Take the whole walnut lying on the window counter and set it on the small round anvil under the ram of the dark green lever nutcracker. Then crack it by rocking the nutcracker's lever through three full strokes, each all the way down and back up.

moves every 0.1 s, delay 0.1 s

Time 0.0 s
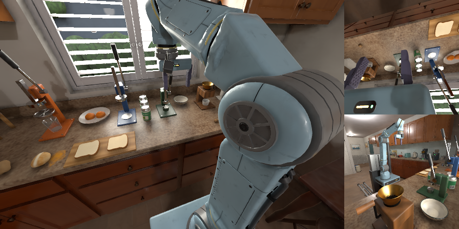C537 R494542349501600500405501470072e528521282

hold
R503503503500501500500
R508509508500503500500
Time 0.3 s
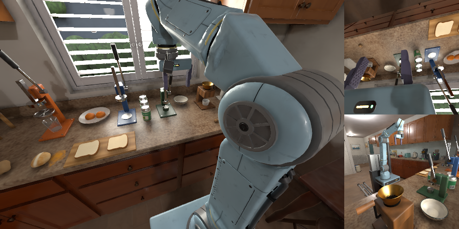C537 R494542349501600500405501470072e528521282

R517518515500506500500
R526526522500508500496
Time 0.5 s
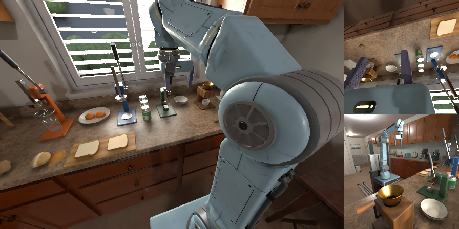C537 R496545351501600500404501473072e528521282

R532531528500510500500
R534535531500512500500
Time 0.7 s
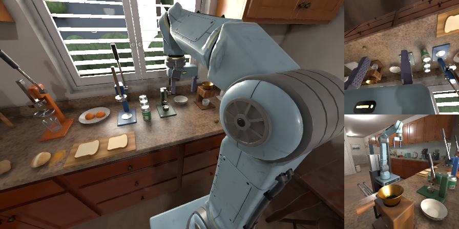C537 R502551356501600500402501479068e528521283

R535537531500512500500
R537538532501512500497
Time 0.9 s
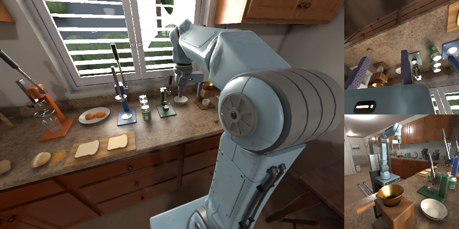C537 R510559363501600500401501488068e528521285

R536537532501512500500
R535536532500512500500
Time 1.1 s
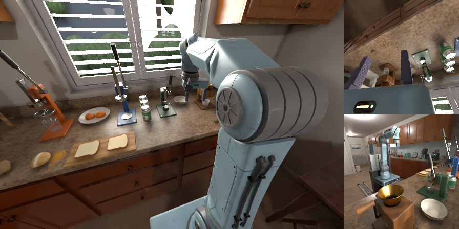C537 R516565368500600500400500495065e528522289

R536537533500512500500
R536537532501512499496
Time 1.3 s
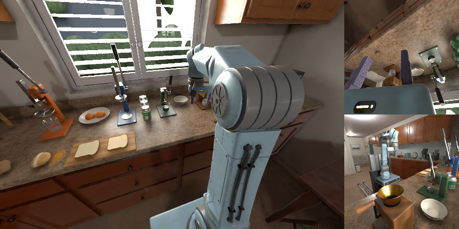C537 R525575377500600499400500506065e528523295

R537538532501513499500
R535537532500512500500
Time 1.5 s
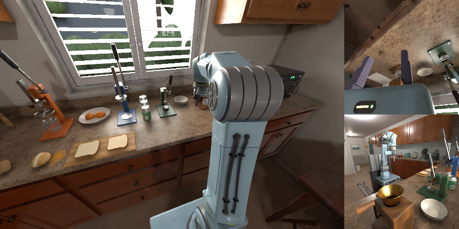C537 R533583384501600500401501515061e528525302

R535536532500512500500
R536536531501512500497
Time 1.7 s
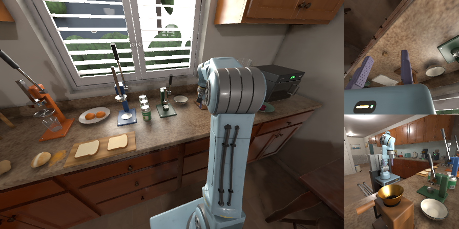C537 R541591391500600499403500524061e529527310

R535536531501512500500
R536538533500512500500
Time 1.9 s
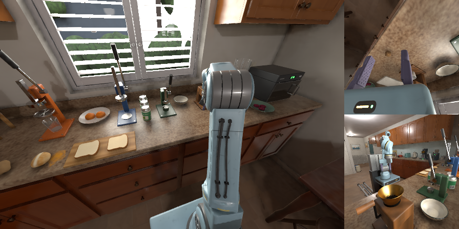C537 R549599397500600500406500533058e530531318

R536538533500512499500
R536538532501512499497
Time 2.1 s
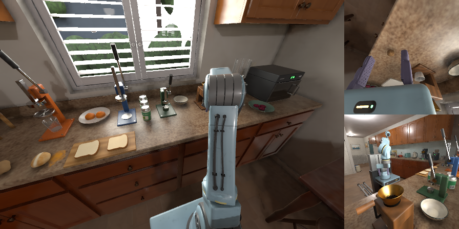C537 R556607404500600499409500541058e532536327

R534535530501511500500
R532533529501511500500
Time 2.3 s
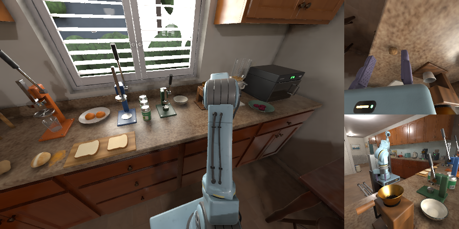C537 R564615411500600500413500549055e535542336

R526528524500509500500
R518520517500506500500
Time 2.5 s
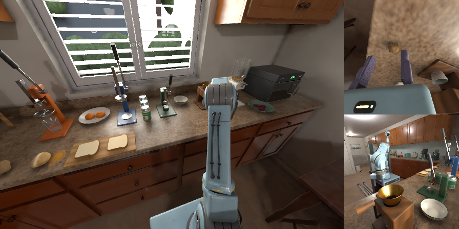C537 R571622417500600500417500556055e539549343

R510510510
R503504504501501500503
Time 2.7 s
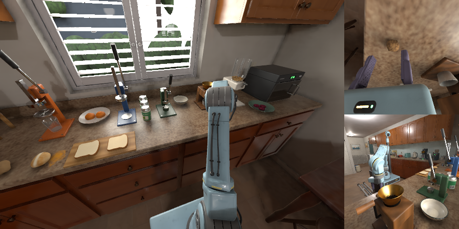C537 R574626420500600499419500559055e542554348

R500501501
hold
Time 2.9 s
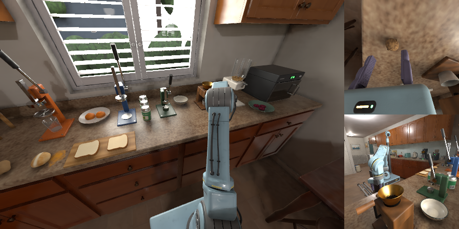C537 R574627420500600500419500559058e542555349

R500499500500500500496
hold
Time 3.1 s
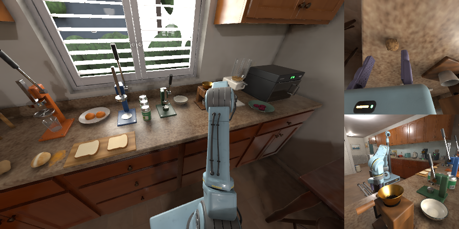C537 R574626420500600500419500559058e542555349

hold
hold
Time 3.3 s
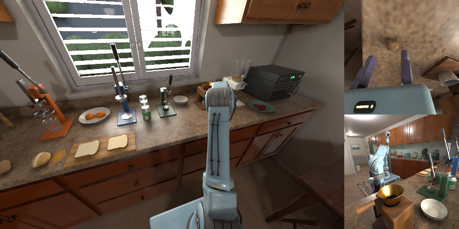C537 R574626420500600500419500559054e542555349

R502509500
R505518501500500500497
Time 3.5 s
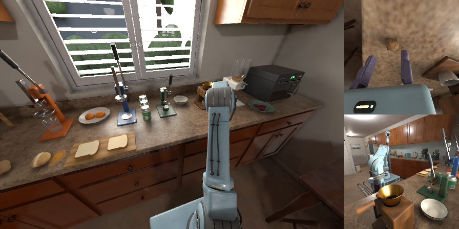C537 R575627421500600500419500559054e542555349

R505524501
R503525500
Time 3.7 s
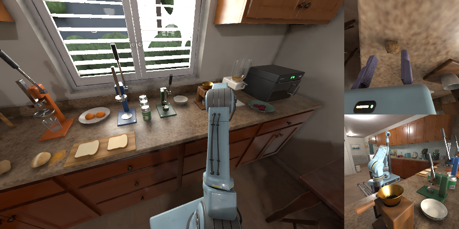C537 R575630421500600500419500559051e543556350

R502522500
R502517500500500500487
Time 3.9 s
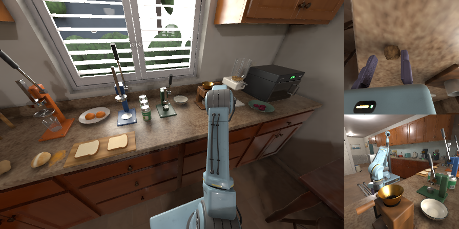C537 R576637421500600500419500559051e544558352

R502511498
R503505497
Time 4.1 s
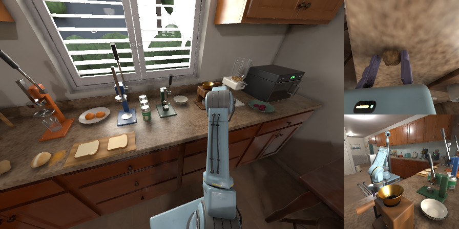C537 R577640421500600500419500559039e544559353

hold
R501500500
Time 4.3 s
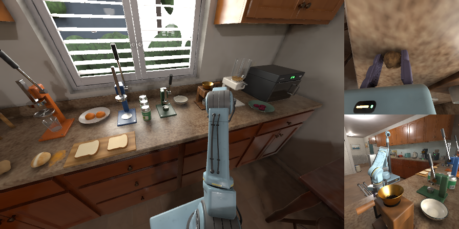C537 R578641420500600500419500559038e544559353

R500500500500501500462
hold
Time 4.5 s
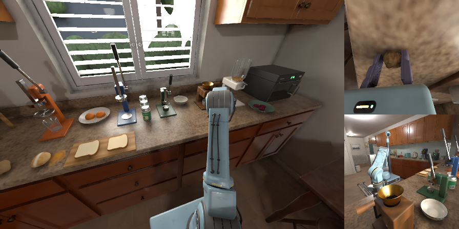C537 R578641420500600500419500559036e544559353

R500500500500500500500
hold
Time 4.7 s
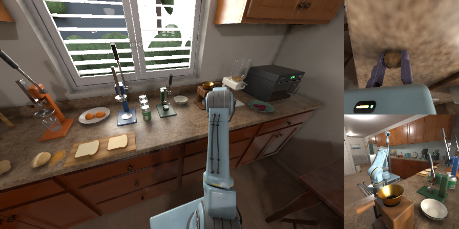C537 R578641420500600500420500560030e544559353

hold
hold
R499492500
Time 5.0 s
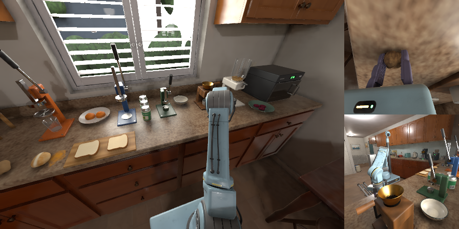C537 R578641420500600500420500559029e544559353

R498482500500500501500
R493471501501502504500
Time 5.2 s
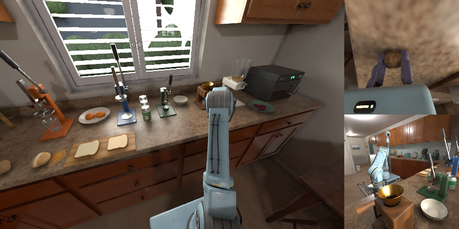C537 R577640420500600500420500560029e544559352

R487467503502506509500
R476467506504510517500
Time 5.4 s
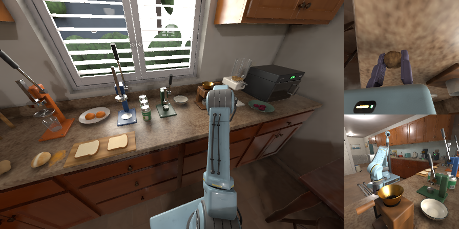C537 R576634420497600501421497561029e544557351

R466471508505513524500
R461474510506516528500
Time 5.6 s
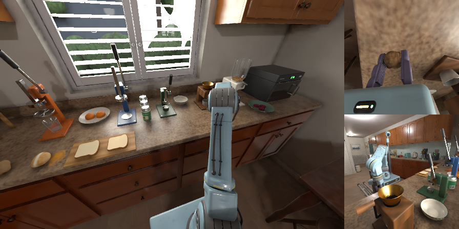C537 R571626421486599504426487566029e546555348

R459475511507517530500
R456478511506518531500
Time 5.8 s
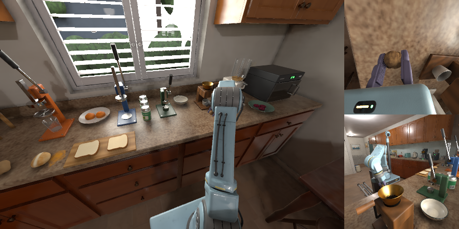C537 R563621423467594511439470573029e548553346

R454482510504520531500
R452488509502521530500
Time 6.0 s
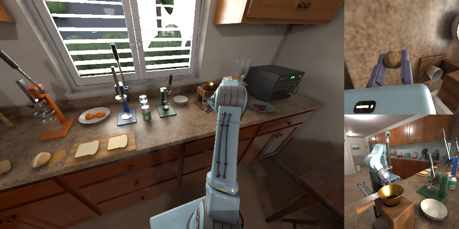C537 R553616426449584521457455578029e549550344

R451493507500522529500
R450498507499523529500e486492494
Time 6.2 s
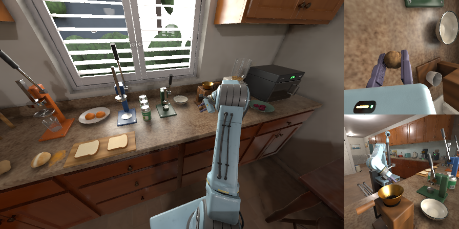C537 R543613428436570531481446582029e548548341

R449500508498523530500e487494496
R453505510496523528500e490498499
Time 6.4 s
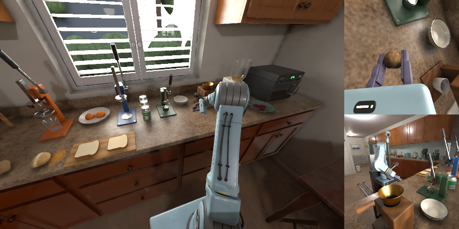C537 R532612429429556542506446584029e545546340

R458509511495522526500e488502504
R460514514493522524500
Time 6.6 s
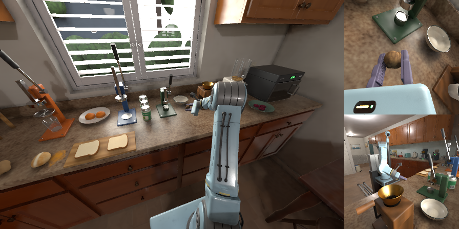C537 R521612432426541553532452582029e543546340

R461518516491523524500
R463521517491522523500
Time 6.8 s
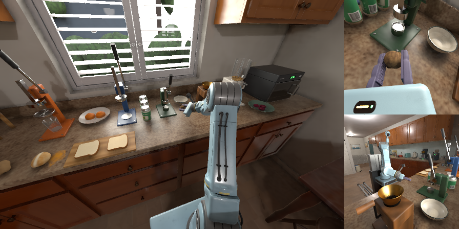C537 R513615435429531563553464577029e539547342

R465521516491521522500
R471518513493517518500
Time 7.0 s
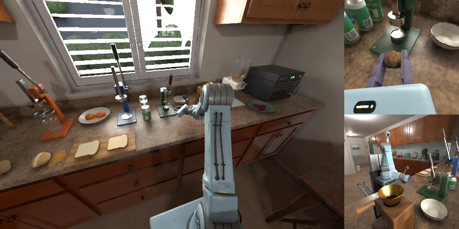C537 R505619439435523573570479569029e535550345

R480513508495513513500
R491508504497507506500
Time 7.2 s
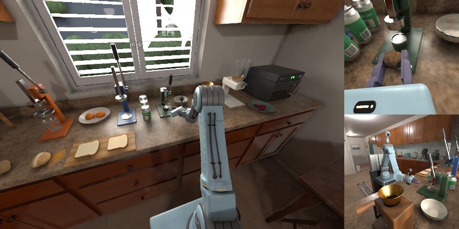C537 R498622442442518579580494560029e530552347

hold
R500501500
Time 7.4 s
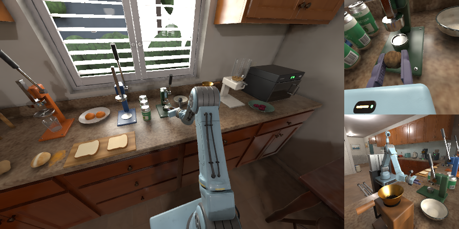C537 R496624443446517582583500555029e527554348

hold
hold
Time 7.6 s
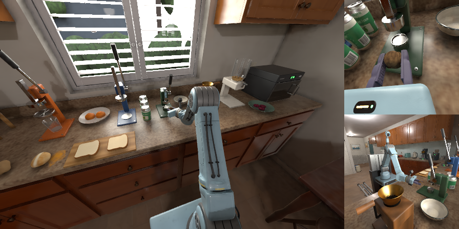C537 R496624443446517582584500555029e527554349

R499503505
R497505510
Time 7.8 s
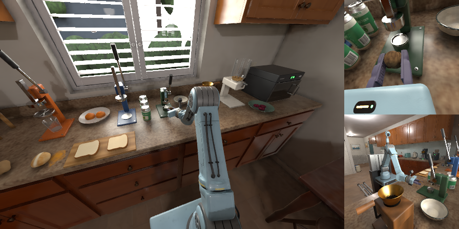C537 R495624443446517582584500555029e527554349

R493506515
R490504518500500501500
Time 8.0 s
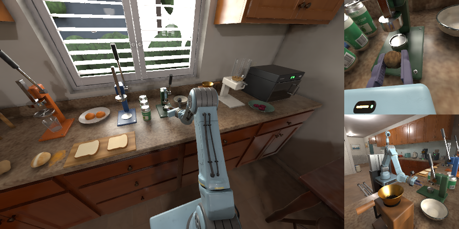C537 R495626446446518582584500555029e526555350

R488503519
R488501519
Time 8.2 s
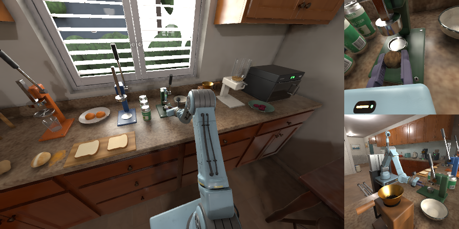C537 R492626450446517582584500555029e525558352

R488500518
R488500518
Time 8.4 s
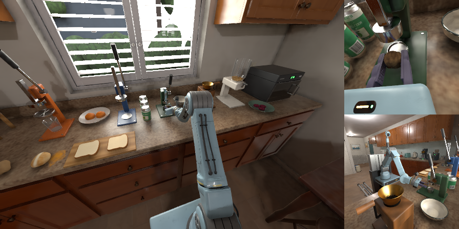C537 R490626454446517582584500555029e524561354

R488501517
R489501515
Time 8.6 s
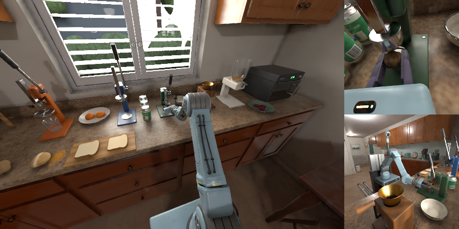C537 R487627458446517582584500555029e523563356

R492502512
R495502508
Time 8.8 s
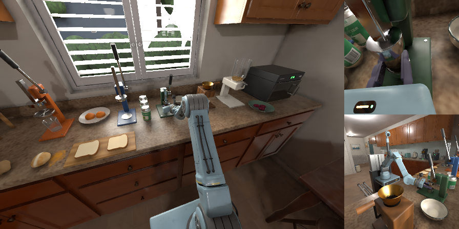C537 R485627461446517582584500555029e522566358

hold
hold
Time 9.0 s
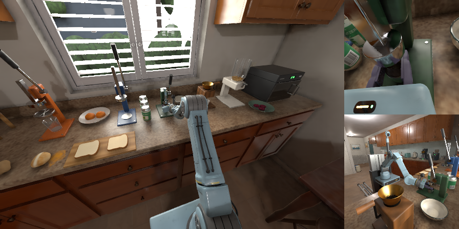C537 R484627463446517582584500555029e521567359

hold
hold
hold
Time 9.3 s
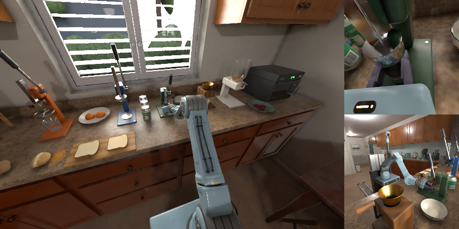C537 R484627463446517582584500555029e521568359

R500502500
R500505500
R500506500
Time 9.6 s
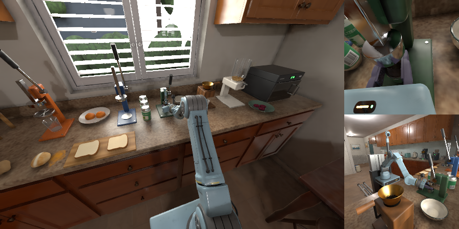C537 R484628463446517582584500555029e521568359

R500500500
hold
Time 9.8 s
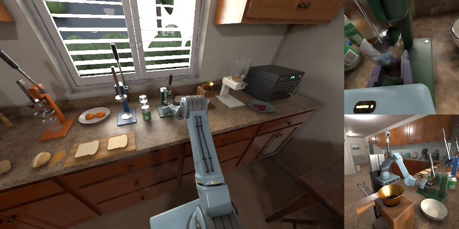C537 R484628463446517582584500555029e521568359

hold
hold
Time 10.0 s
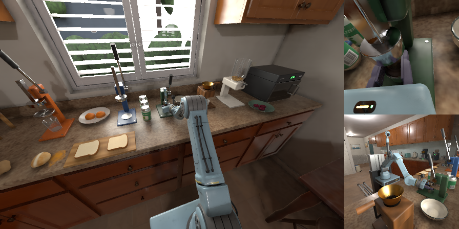C537 R484628463446517582584500555029e521568359

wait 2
R500500500500500500514
R500500500500500500503
R500500500500500500515
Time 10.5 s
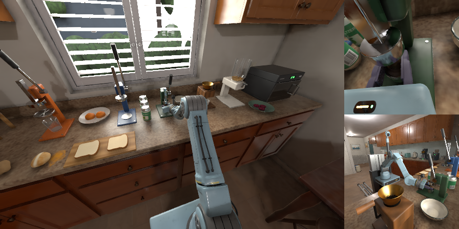C537 R484628463446517582584500555029e521568359

R501500501
hold
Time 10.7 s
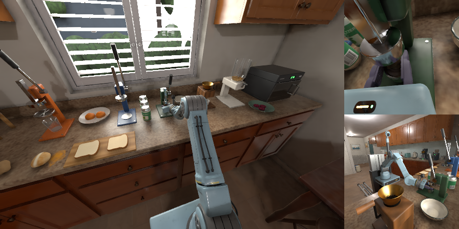C537 R484628463446517582584500555034e521568359

R501500501
hold
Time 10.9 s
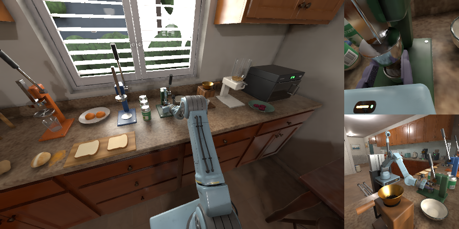C537 R484628463446517582584500555044e521568359

hold
R502499498
R505498495
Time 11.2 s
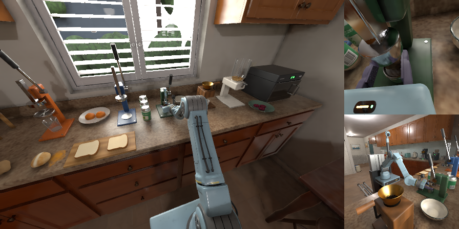C537 R484628463446517582584500555044e521568359

R510497488
R514495481500500500503
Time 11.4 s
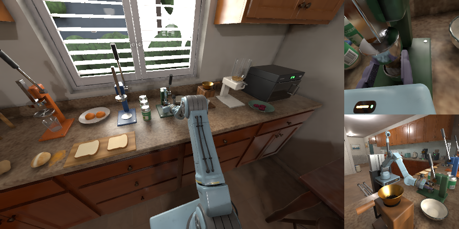C537 R485628462446517582584500555044e522567359

R516487476
R517477475500499499505
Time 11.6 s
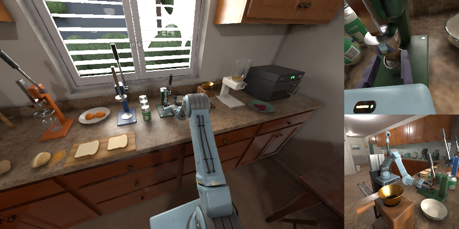C537 R488627458446517582584500555046e523564356

R517467479501498498500
R516458486502496497500
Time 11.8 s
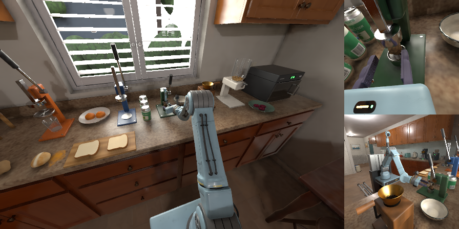C537 R492622452446517582583500555051e525558352

R513450496503491493500
R513445504504487490500
